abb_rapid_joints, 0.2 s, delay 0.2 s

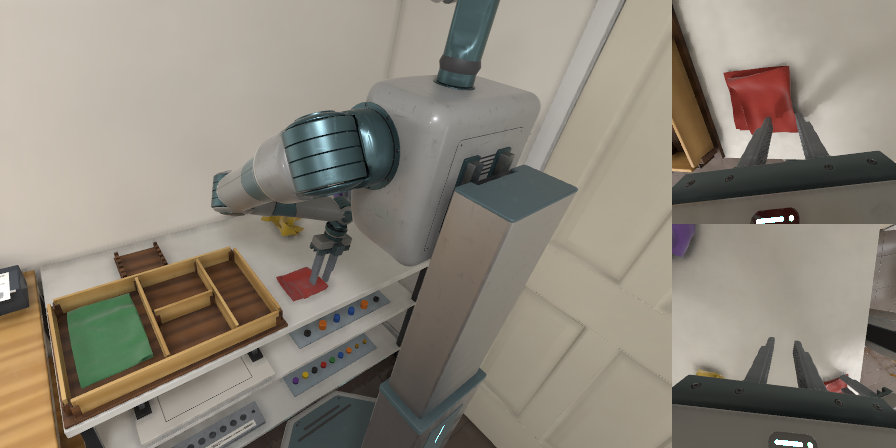R joints 57 43 -78 82 81 -81 -34, 571 -301 108, -22 13 -97, -91 33 25, 34. L joints 56 3 -111 95 55 -86 -77, 371 -35 22, 0 21 -98, -1 -98 -21, 42. Torso joints 928. Base. Camera -319 550 855, 62 -56 -56, -60 -79 12
T_ROB_R: MoveAbsJ [56.6,43.3,-77.7,81.7,81.5,-81.4,-34.1], vmax, fine, tool0;
T_ROB_R: g_MoveTo 33.7;
T_ROB_L: MoveAbsJ [56.0,2.7,-110.6,95.4,55.1,-86.4,-76.7], vmax, fine, tool0;
T_ROB_L: g_MoveTo 42.0;
Set_torso [928.5];
Set_base [0.0,0.0,0.0];

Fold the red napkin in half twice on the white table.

T_ROB_R: MoveAbsJ [56.6,43.4,-77.7,81.7,81.5,-81.4,-34.2], vmax, fine, tool0;
T_ROB_L: MoveAbsJ [56.2,4.6,-111.0,97.2,54.6,-86.1,-76.7], vmax, fine, tool0;
Set_base [0.0,0.1,0.0];
